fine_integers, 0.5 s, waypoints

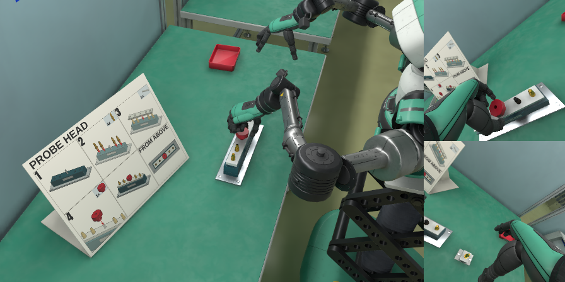R 486 -104 220, 0 0 -100, 100 0 0, 96, tips 15 -12 123, 21 106 124, 4 106 125, -13 107 122, -28 104 102. L 501 148 92, 2 1 -100, -99 -16 -2, 29, tips 15 -16 124, 15 -77 125, 7 -44 74, -10 -40 66, -21 -39 59. Base. Camera 203 1074 1036, 28 -64 -71, -92 -40 0
48596,-10372,22025,-22204,-22207,1,9600,1492,-1202,12307,2112,10563,12425,394,10632,12533,-1256,10667,12163,-2816,10435,10224,50071,14845,9233,-23769,20323,-134,2946,1457,-1602,12424,1475,-7720,12542,663,-4376,7439,-1006,-4028,6617,-2122,-3942,5941,0,0,0

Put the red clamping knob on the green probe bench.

48611,-10376,22021,-22212,-22212,4,9600,1492,-1200,12307,2113,10562,12425,393,10631,12533,-1256,10666,12164,-2816,10434,10224,50027,14882,9180,-16239,26702,-111,2982,1466,-1588,12425,1479,-7699,12540,664,-4377,7450,-1013,-4020,6540,-2092,-3946,5952,15,6,0
